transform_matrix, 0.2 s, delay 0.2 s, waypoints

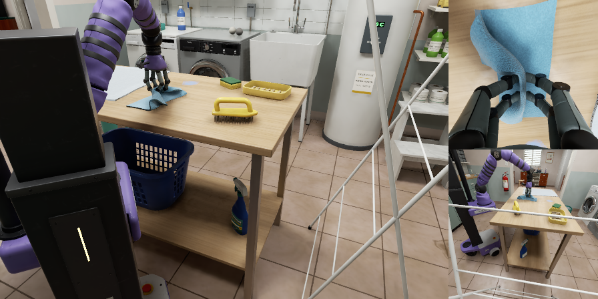R 503 -282 870, 0 0 -100, 79 61 0, 3, tips 19 -11 146, 18 8 145, -18 9 145, -18 -10 145. Camera -699 -104 1257, 81 -32 -49, -37 -93 0
matrix: -0.611 0.792 -0.004 0.503 0.792 0.611 0.003 -0.282 0.004 -0.001 -1.000 0.870; gripper: 0.003; thumb: 0.019 -0.011 0.146; index: 0.018 0.008 0.145; middle: -0.018 0.009 0.145; ring: -0.018 -0.010 0.145

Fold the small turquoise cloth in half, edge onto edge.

matrix: -0.613 0.790 0.003 0.493 0.790 0.613 0.002 -0.290 0.000 0.003 -1.000 0.860; gripper: 0.000; thumb: 0.019 -0.002 0.142; index: 0.018 -0.004 0.139; middle: -0.018 -0.003 0.139; ring: -0.018 0.004 0.139
